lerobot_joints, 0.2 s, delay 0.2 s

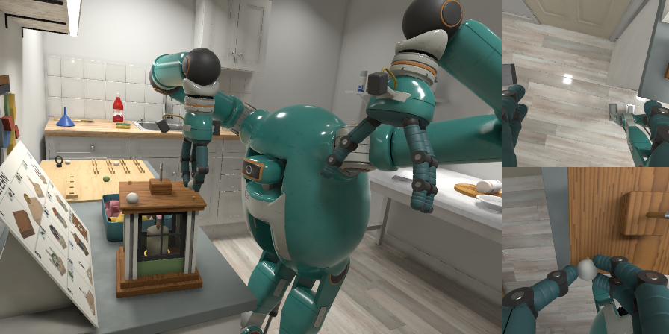R joints 125 26 -75 83 -69 93 6, 405 96 243, 0 0 -100, -19 -98 1, 14, tips 0 -16 145, 12 16 146, -12 15 146. L joints 116 124 -68 117 -67 99 -67, 325 453 338, 30 0 -95, 0 -100 0, 126, tips 0 75 145, 12 -74 147, -12 -74 147. Torso joints 456. Base. Camera 738 708 451, -60 -77 -23, -80 59 10
{"right_j1.pos": 124.9, "right_j2.pos": 25.8, "right_j3.pos": -75.0, "right_j4.pos": 82.8, "right_j5.pos": -69.2, "right_j6.pos": 93.3, "right_j7.pos": 6.0, "right_grip.pos": 11, "right_thumb_x.pos": 0.0, "right_thumb_y.pos": -16.0, "right_thumb_z.pos": 145.0, "right_index_x.pos": 11.5, "right_index_y.pos": 16.2, "right_index_z.pos": 146.5, "right_middle_x.pos": -11.5, "right_middle_y.pos": 14.8, "right_middle_z.pos": 146.1, "left_j1.pos": 116.4, "left_j2.pos": 124.3, "left_j3.pos": -68.2, "left_j4.pos": 116.7, "left_j5.pos": -66.7, "left_j6.pos": 99.3, "left_j7.pos": -66.9, "left_grip.pos": 100, "left_thumb_x.pos": 0.0, "left_thumb_y.pos": 75.1, "left_thumb_z.pos": 145.4, "left_index_x.pos": 11.5, "left_index_y.pos": -74.1, "left_index_z.pos": 146.5, "left_middle_x.pos": -11.5, "left_middle_y.pos": -74.1, "left_middle_z.pos": 146.5, "t1.pos": 456.1, "forward.pos": 0.0, "left.pos": 0.0, "turn_left.pos": 0.0}

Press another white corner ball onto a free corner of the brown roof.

{"right_j1.pos": 124.1, "right_j2.pos": 25.6, "right_j3.pos": -75.3, "right_j4.pos": 83.4, "right_j5.pos": -70.0, "right_j6.pos": 92.2, "right_j7.pos": 6.4, "right_grip.pos": 0, "right_thumb_x.pos": 0.0, "right_thumb_y.pos": -6.1, "right_thumb_z.pos": 141.1, "right_index_x.pos": 11.5, "right_index_y.pos": 7.1, "right_index_z.pos": 143.5, "right_middle_x.pos": -11.5, "right_middle_y.pos": 8.6, "right_middle_z.pos": 144.1, "left_j1.pos": 116.4, "left_j2.pos": 124.4, "left_j3.pos": -68.3, "left_j4.pos": 116.7, "left_j5.pos": -66.7, "left_j6.pos": 99.3, "left_j7.pos": -67.0, "left_grip.pos": 100, "left_thumb_x.pos": 0.0, "left_thumb_y.pos": 75.1, "left_thumb_z.pos": 145.4, "left_index_x.pos": 11.5, "left_index_y.pos": -74.1, "left_index_z.pos": 146.5, "left_middle_x.pos": -11.5, "left_middle_y.pos": -74.1, "left_middle_z.pos": 146.5, "t1.pos": 456.1, "forward.pos": 0.0, "left.pos": -0.2, "turn_left.pos": 0.0}
